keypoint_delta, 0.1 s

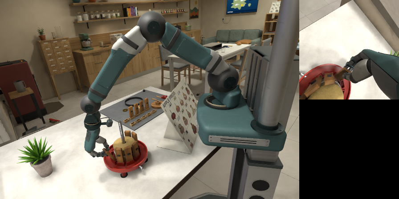R -245 514 612, 36 86 37, -68 51 -52, 8, tips 16 34 124, 24 57 126, 6 58 125. Base. Camera 656, -4 42 91, 100 9 0

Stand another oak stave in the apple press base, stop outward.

R501502500493505496505496504t501508498i499494498m500496498 B500500500
